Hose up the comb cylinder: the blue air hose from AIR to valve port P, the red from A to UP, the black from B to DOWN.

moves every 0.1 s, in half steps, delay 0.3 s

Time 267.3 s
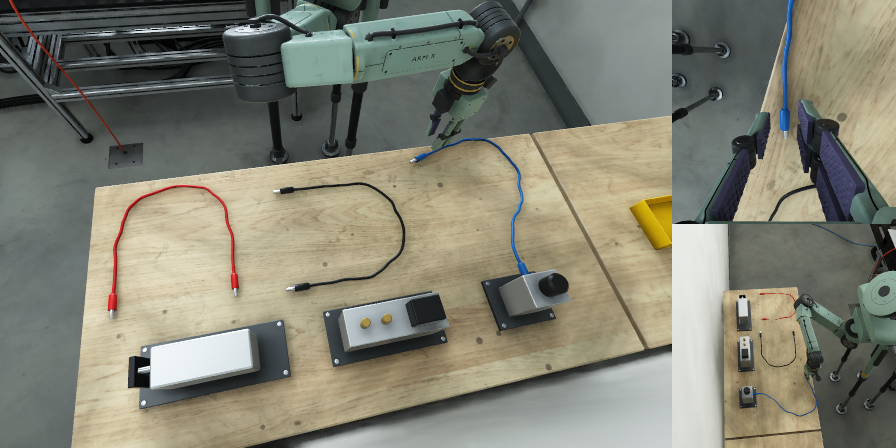C565 R569655378500600500549500413027e482595358

R500524500
hold
R500500500
R500500500500500500473
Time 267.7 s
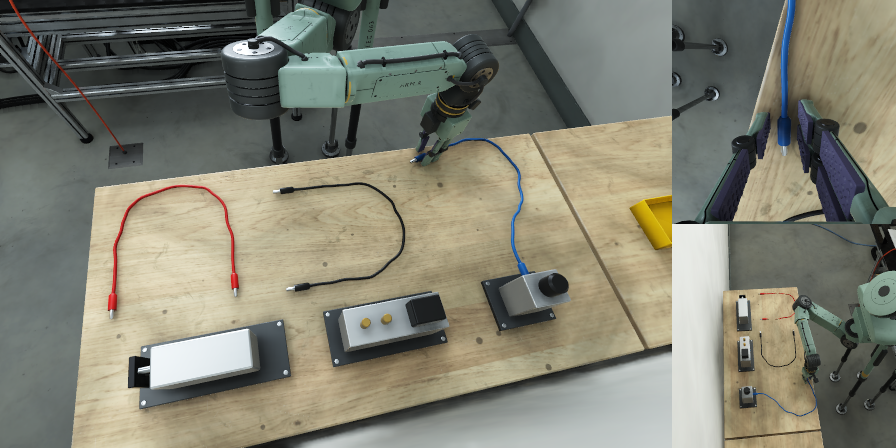C565 R567668377500600500549500413027e480601357

hold
hold
hold
hold
hold
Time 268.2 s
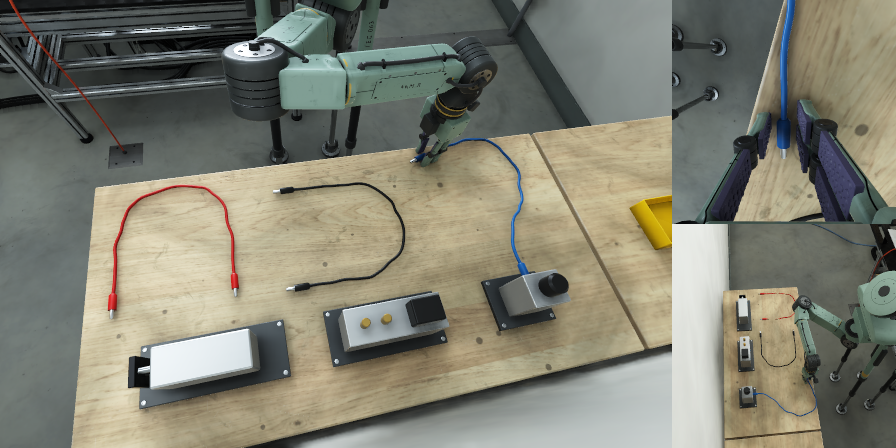C565 R567668377500600500549500413022e480602356

hold
hold
hold
hold
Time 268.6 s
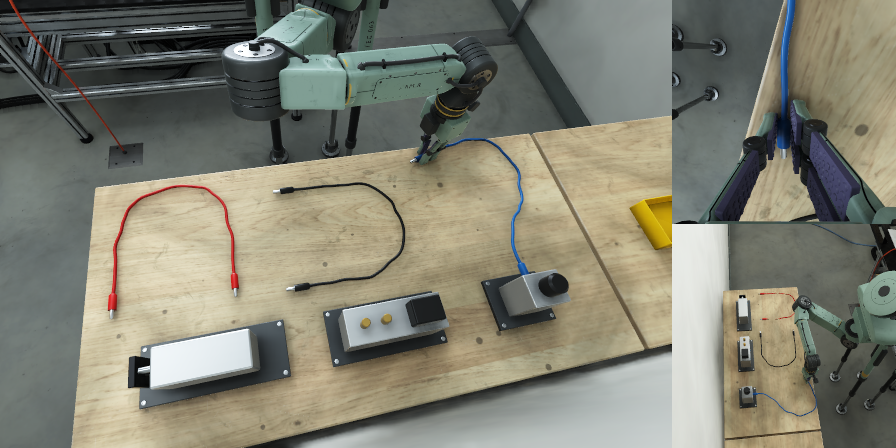C565 R567668377500600500549500413012e480602356

R499484496
R494466489500494500500
R488436474500478500500
R480416457500460500500e474492514
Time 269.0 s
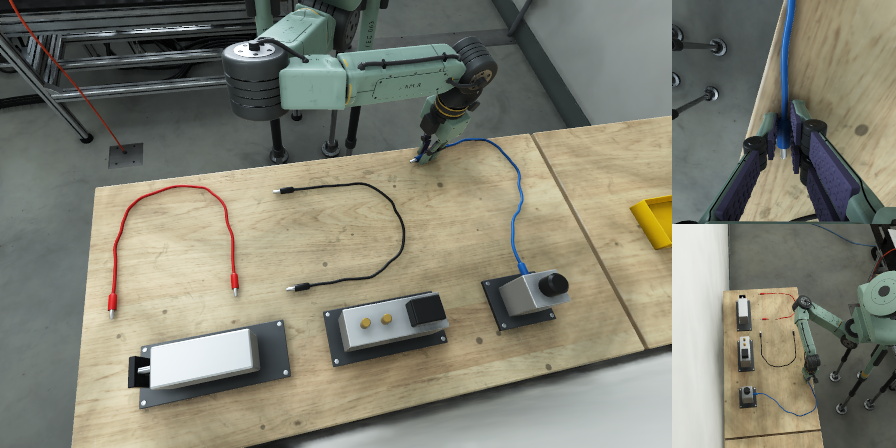C565 R567668377500600500549500413012e480602356

R468420430500444500500e464508513
R457442408500434500500e463530506
R450470391500428502500e463542502
R445488382500426502500e462520512
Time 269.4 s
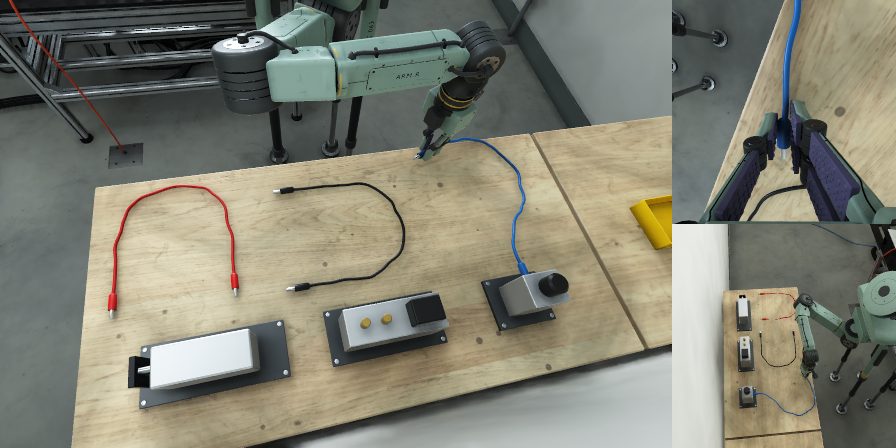C565 R565656372500600500562500421012e476600358

R444502380498426502500e468514513
R446506380498426502500e471498516
R449512387498430500500e482504509
R451514395498436500500e490512502
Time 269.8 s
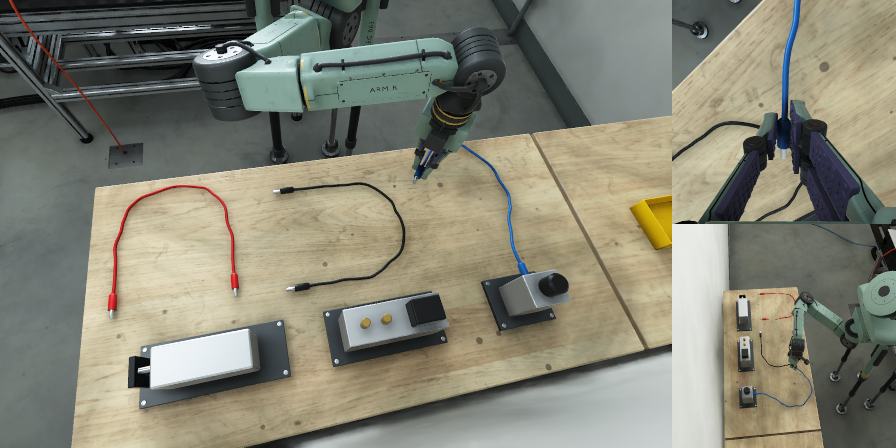C565 R556648351500600501591500459012e468607360

R464516422498454500500e496504501
R479514450498474502500e497486506
R490506476e499484506
Re497492504
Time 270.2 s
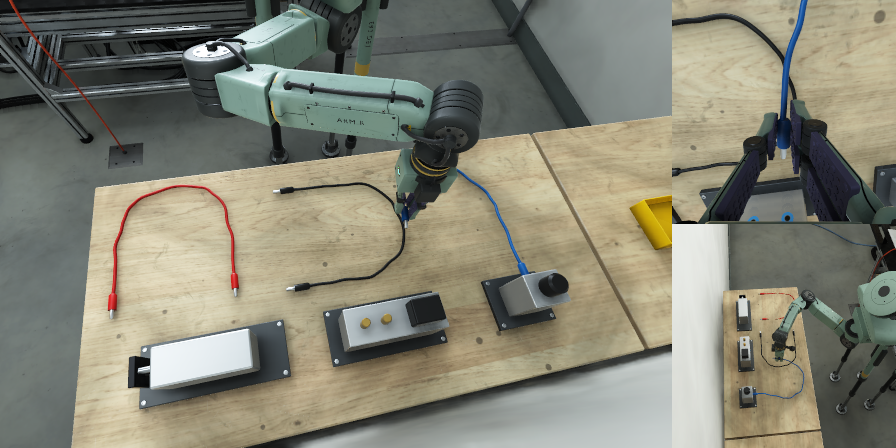C565 R545650328501600501600499507012e463608362

hold
hold
R506506477
R512512451498498500500
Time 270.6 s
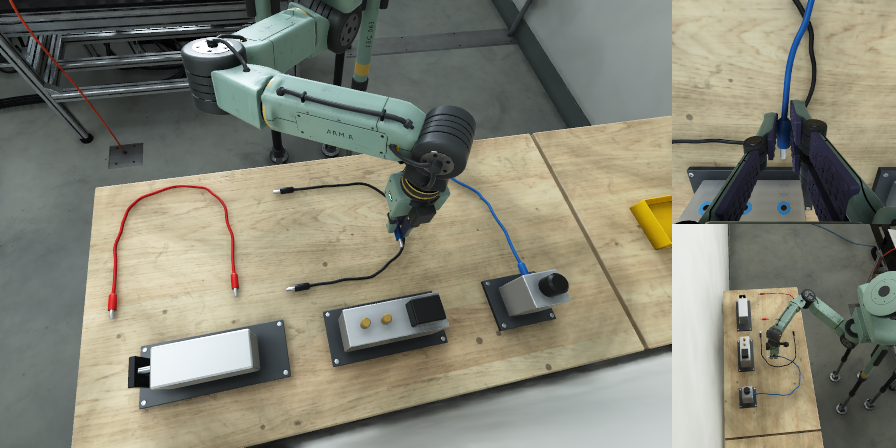C565 R542651321500600500598500519012e463606363

R518516424
R520516408e553510472
R518512412e555506474
R514506433e545500481
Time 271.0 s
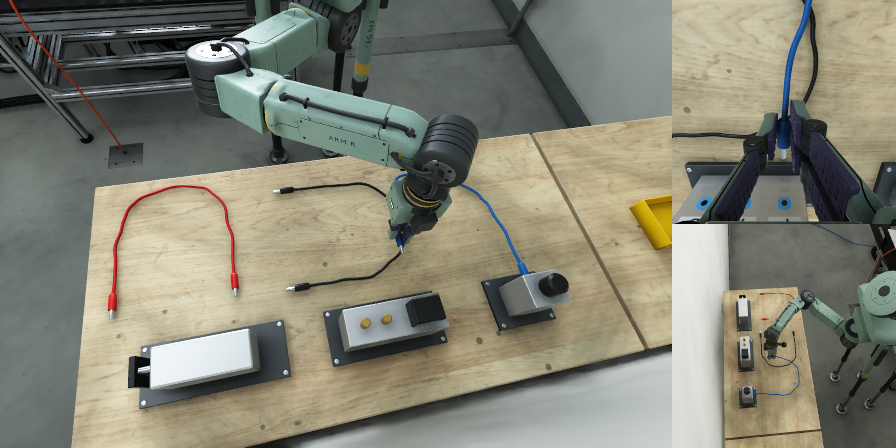C565 R543653317500600500598500519012e466607361

R509500457
R506498475
R503500482
R502500484
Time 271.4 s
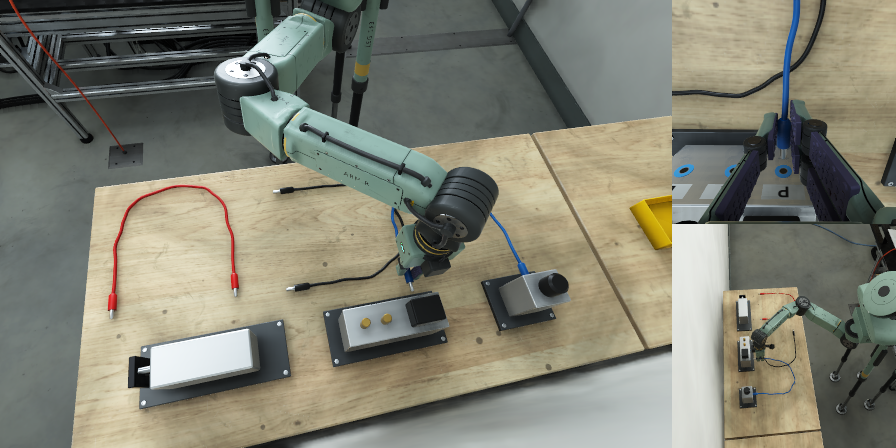C565 R546655300500600500598500520012e476609355

R502502488
R501502492
hold
hold
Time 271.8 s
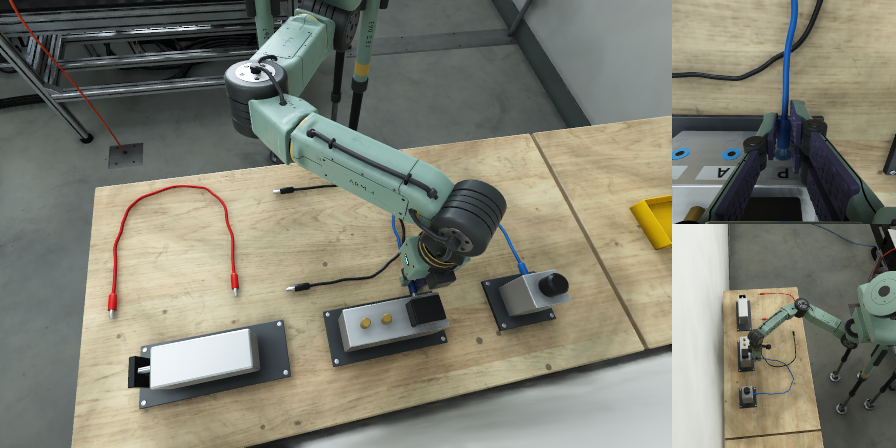C565 R547655296500600500598500520012e479609354

R502502490
R504500484
R505500479
R506502477
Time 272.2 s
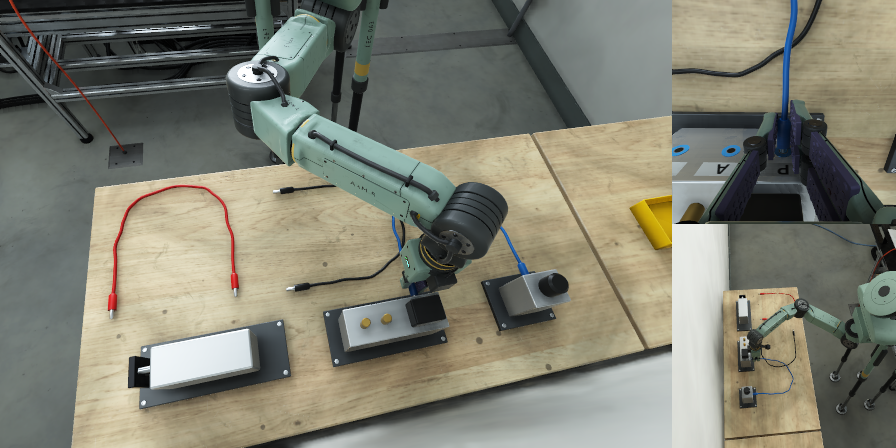C565 R547655295500600499598500520012e480609354

R503502478
hold
hold
R501502496
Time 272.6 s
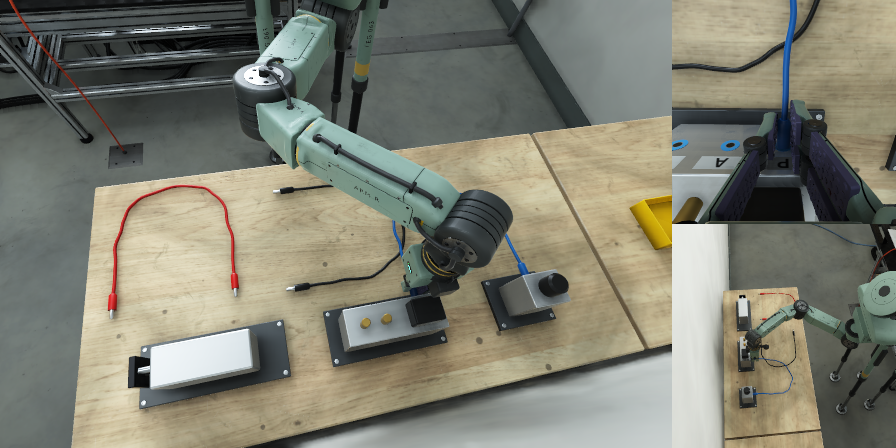C565 R547655293499600501598500520012e483610353

R499502504
R499502506
R499500506
hold
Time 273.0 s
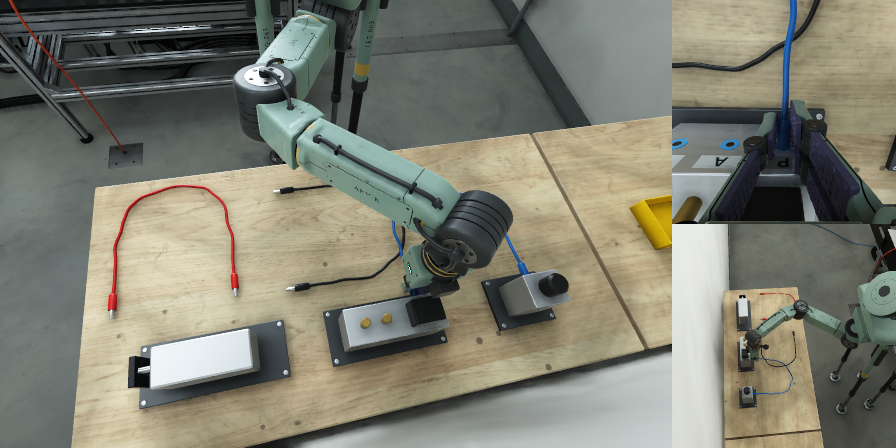C565 R547655293500600500598500520012e482610353

hold
R500500502502500500523
R500500500
hold
hold
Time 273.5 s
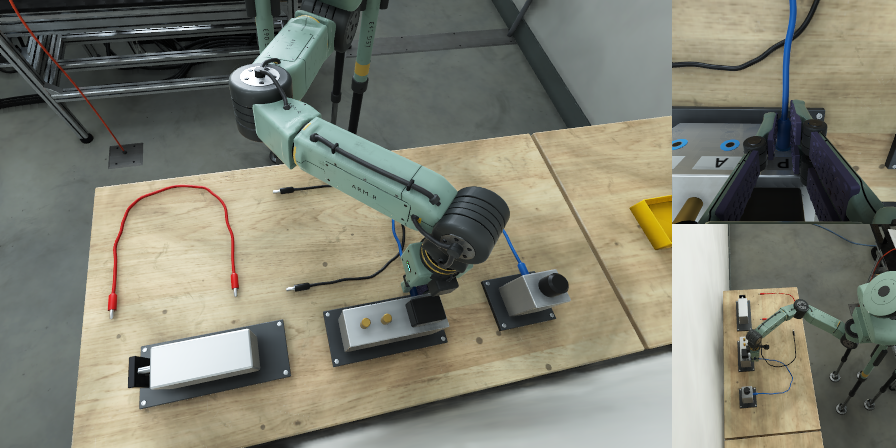C565 R547655293500600499598500520012e481610353

hold
hold
hold
hold
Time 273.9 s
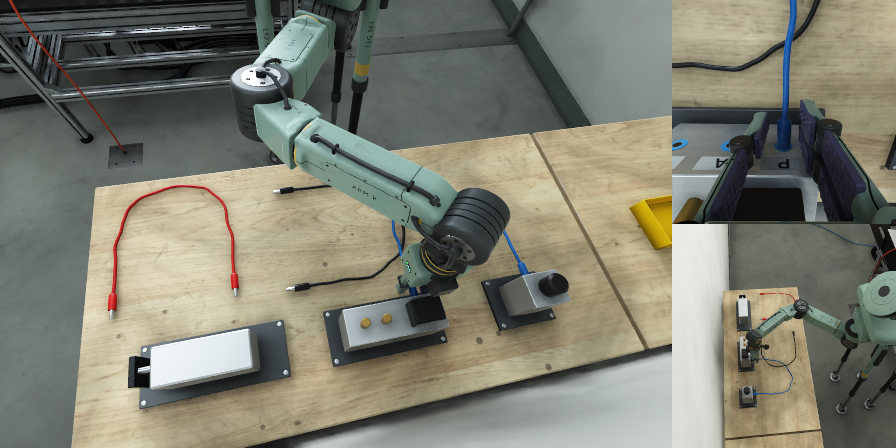C565 R547655294500600499598500520035e481610353

R499488506
R498474516
R493454535e479470515
R488442555e468464521
R485456573e456472526
R483480582502500500500e449486527
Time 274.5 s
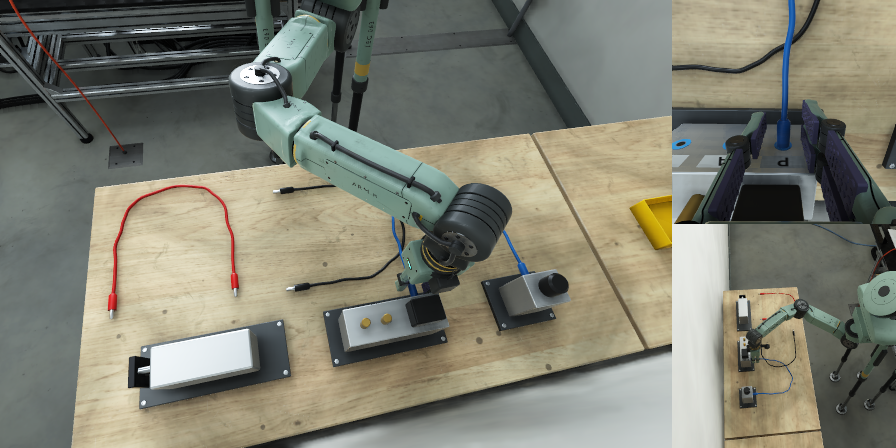C565 R547653295500600499598500520035e481609354

R488498567e456498522
R491502545e472500514
R497504522
hold
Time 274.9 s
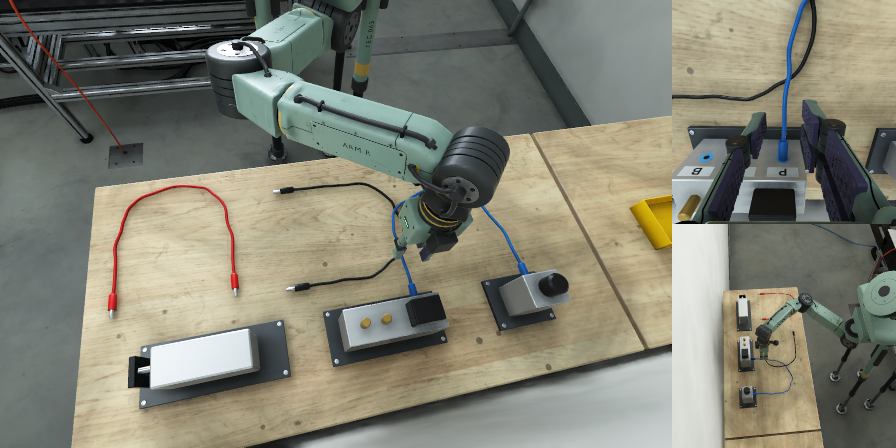C565 R544644309500600499598500520035e472603359

hold
hold
B502498500
B508492500
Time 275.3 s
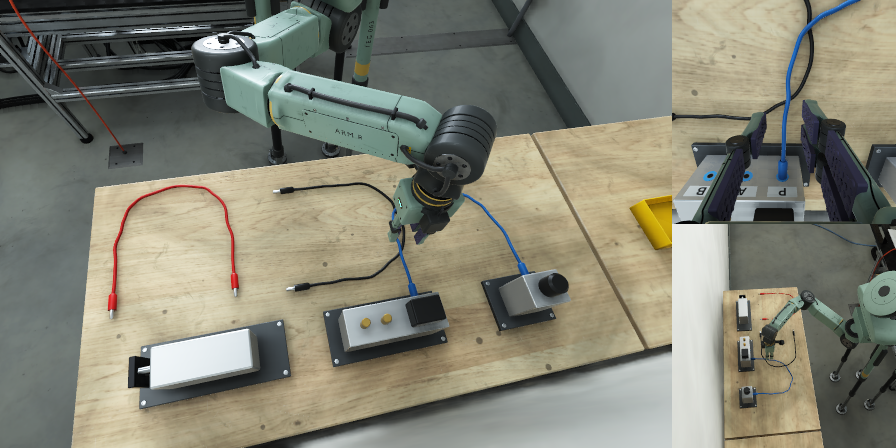C565 R543645315500600500598500520035e468603361

B514486500
B515485500
hold
hold
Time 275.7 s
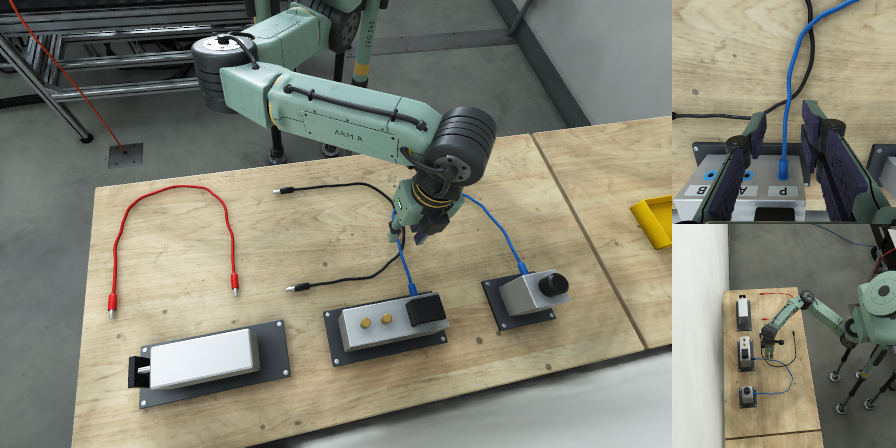C565 R543644314500600500598500520035e468603359

hold
hold
hold
hold
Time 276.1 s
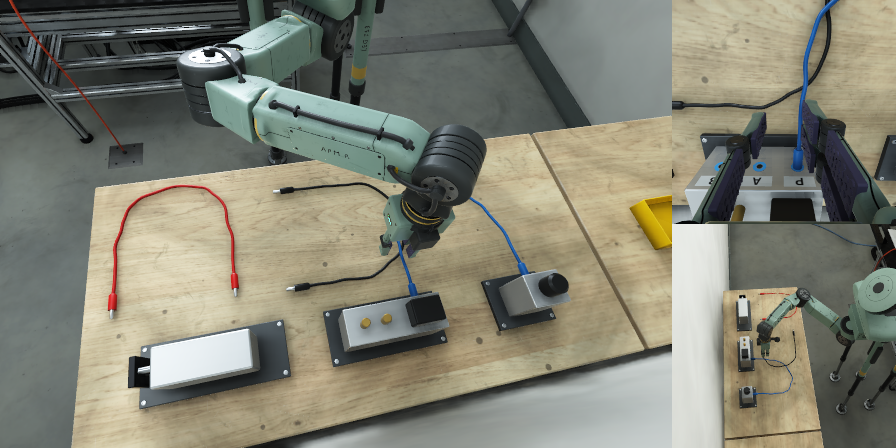C565 R539645309500600500598500520035e464603355

hold
R482500497
R460500496
R424500492
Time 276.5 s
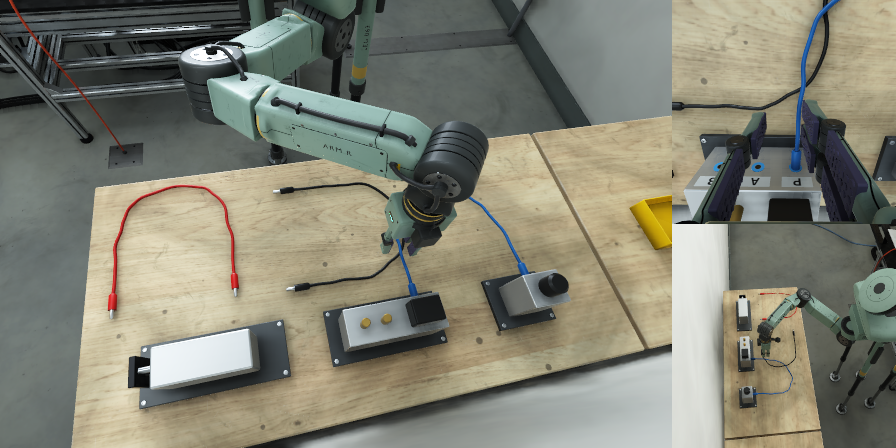C565 R540645309500600500598500520035e465603355

R394500490e433508540
R371500486e423508551
R365500485e427510554
R367500486500498500500e436490559
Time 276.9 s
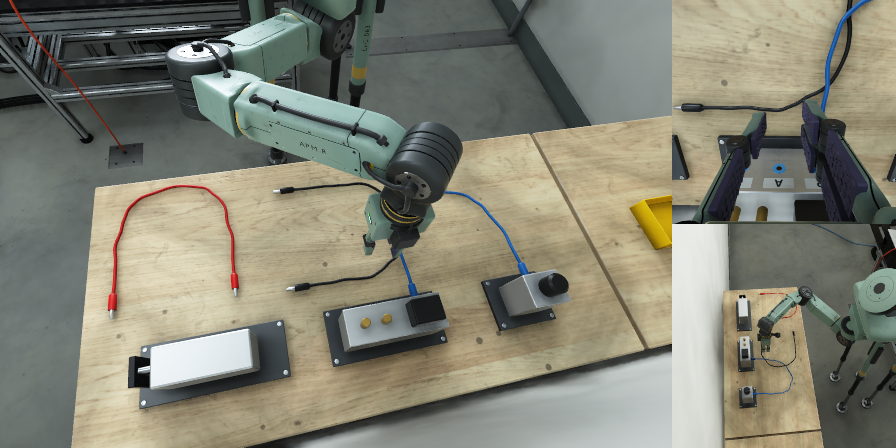C565 R529645308500600500598500520035e459605358

R365502485500496500500e442482564
R360498487500494502500e448490559
R364500487e459508544
R367500486500496502500e463512541
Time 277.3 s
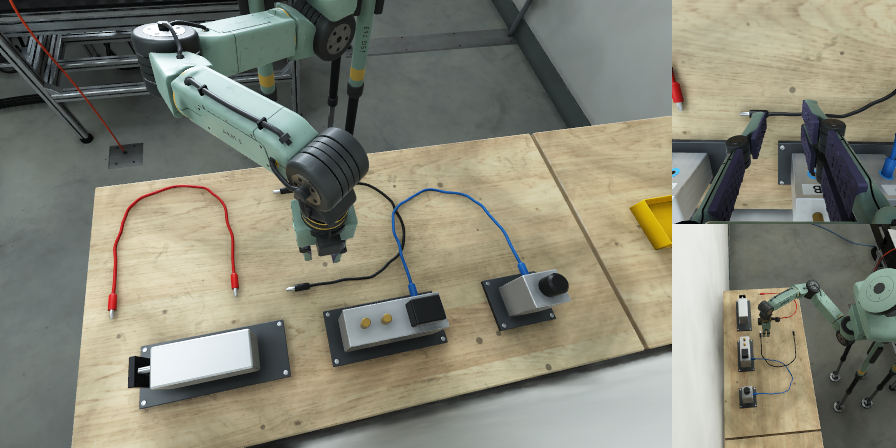C565 R501645305501600500598499521035e444606369

R367500486500496500500e470510536
R363500485500494500500e475508533
R365502485e480510525
R365502485500496502500e487504516
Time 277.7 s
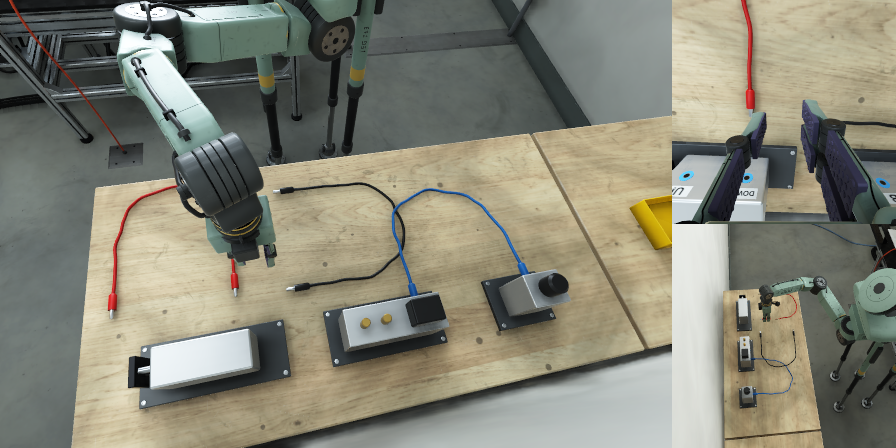C565 R473645302500600500597500524035e435606380

R365502485500496502500e493504509
R365502485500494502500e498506500
R367506486e503506492
R371518486499496504500e508508485
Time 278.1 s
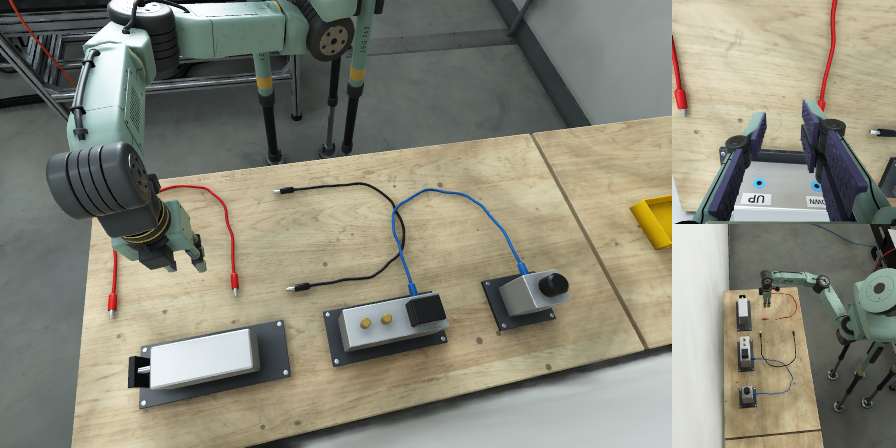C565 R445645299501600500596499527035e430608385

R385528486e512512477
R415530489e511514479
R447524492e508510485
R477514494
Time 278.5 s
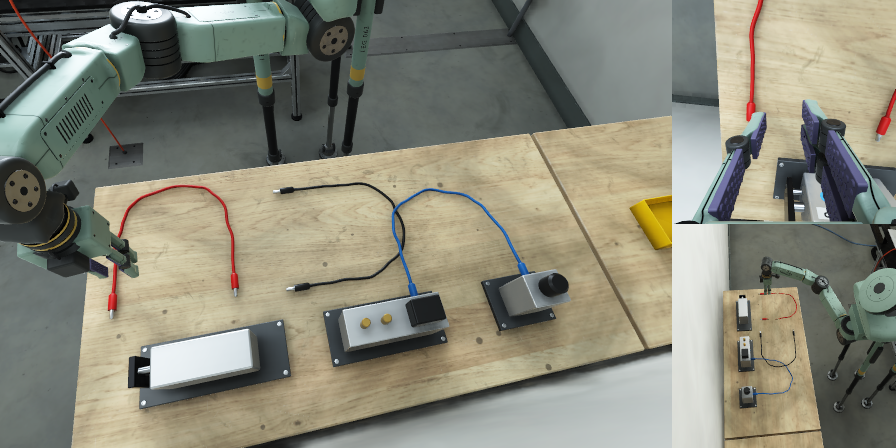C565 R418647297501600501595499531035e431609384

hold
hold
hold
R503512492500508500492
